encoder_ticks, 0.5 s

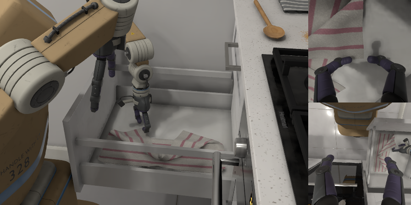R joints 164 -17 -114 47 56 116 -151, 327 44 834, -12 0 -99, 0 100 0, 126, tips 0 -74 146, 0 74 147. L joints -29 115 36 130 -68 2 87, 341 403 453, 0 0 -100, -50 87 0, 34, tips 0 26 130, 0 -25 131. Torso joints 59. Camera 542 -623 1245, -13 83 -55, 99 15 0
3910,1853,749,2580,2689,3364,325,126,0,-74,146,0,74,147,1718,3351,2461,3528,1277,2067,3043,34,0,26,130,0,-25,131,59

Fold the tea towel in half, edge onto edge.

3910,1852,749,2580,2688,3364,325,126,0,-74,146,0,74,147,1687,3351,2449,3516,1303,2039,3029,35,0,26,130,0,-25,131,59
